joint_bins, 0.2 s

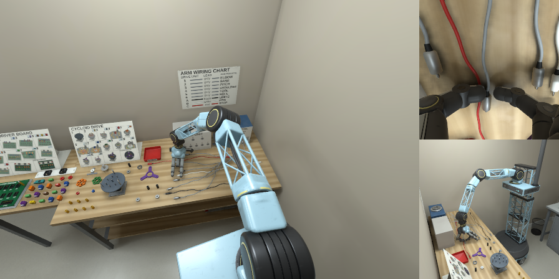R joints 10 83 33 65 -43 43 -131, 855 139 7, -2 10 -100, -94 33 5, 11, tips 0 -17 157, 30 124 157, 0 17 160, -30 121 161. Torso joints 722. Base. Camera 17 178 1076, 67 -22 -71, -31 -95 0

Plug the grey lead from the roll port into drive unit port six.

128 128 128 128 128 128 128 14 128 132 127 128 128 128 128 125 128 128 130 127 128 128 128 128
